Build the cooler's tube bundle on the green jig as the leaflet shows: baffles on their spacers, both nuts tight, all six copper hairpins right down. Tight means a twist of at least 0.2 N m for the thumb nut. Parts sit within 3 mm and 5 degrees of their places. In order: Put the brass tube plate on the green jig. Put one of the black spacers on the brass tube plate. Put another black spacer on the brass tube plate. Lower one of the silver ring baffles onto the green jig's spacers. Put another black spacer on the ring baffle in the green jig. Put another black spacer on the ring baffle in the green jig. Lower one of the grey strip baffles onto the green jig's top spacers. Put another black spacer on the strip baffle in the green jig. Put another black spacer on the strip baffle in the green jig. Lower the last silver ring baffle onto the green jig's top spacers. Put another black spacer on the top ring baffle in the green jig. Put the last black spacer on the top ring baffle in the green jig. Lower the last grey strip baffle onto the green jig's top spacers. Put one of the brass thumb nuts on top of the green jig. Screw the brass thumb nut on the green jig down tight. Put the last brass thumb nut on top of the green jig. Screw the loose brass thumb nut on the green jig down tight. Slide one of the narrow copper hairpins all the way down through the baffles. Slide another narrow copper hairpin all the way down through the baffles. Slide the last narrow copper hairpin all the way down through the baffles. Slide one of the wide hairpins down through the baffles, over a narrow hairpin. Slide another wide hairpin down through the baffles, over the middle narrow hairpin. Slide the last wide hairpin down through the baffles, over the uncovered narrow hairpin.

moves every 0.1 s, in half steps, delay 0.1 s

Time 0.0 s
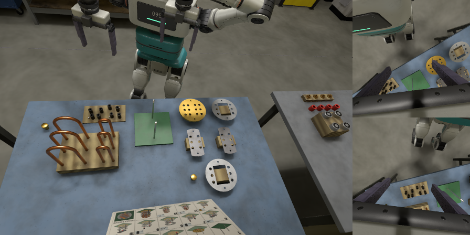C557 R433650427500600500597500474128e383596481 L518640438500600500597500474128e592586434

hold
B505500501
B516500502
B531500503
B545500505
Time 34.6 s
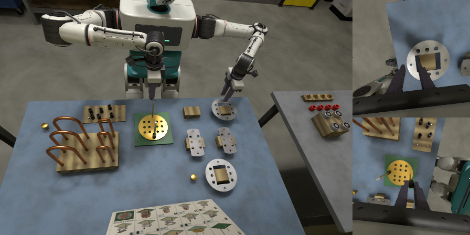C557 R497670385499600501487499599017e423602388 L597703419500600500514500401037e630640486

R500500498
hold
R500502500
R500512500
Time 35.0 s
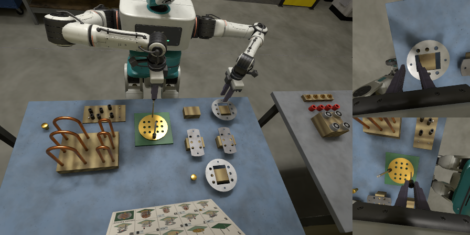C557 R497670385500600500487500599017e422602388 L597703419500600500514500401037e630640486

R498524500
R498536500
R500546500
R500564500
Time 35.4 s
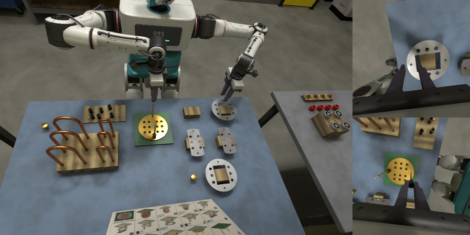C557 R497676385500600500487500599017e422606386 L597703419500600500514500401037e630640486

R500584500e503532488
R500596500
R500596500
R500586500
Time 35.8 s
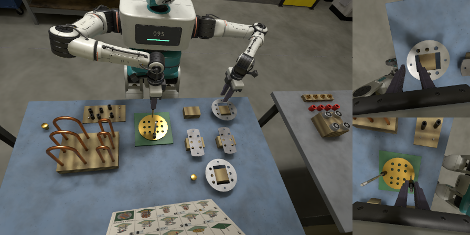C557 R497695385500600501487499599017e424615383 L597703419500600500514500401037e630640486

R500570500
R500550500
R500534500500500500510e508512497
R500516500 Le500502500
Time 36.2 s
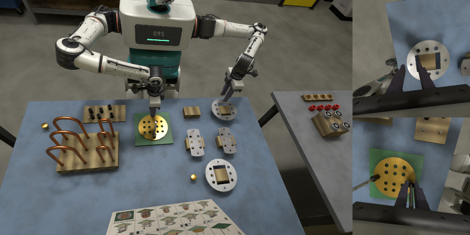C557 R497709385500600500487500599017e425621382 L597703419500600500514500401037e630640486

R500504500
hold
hold
hold
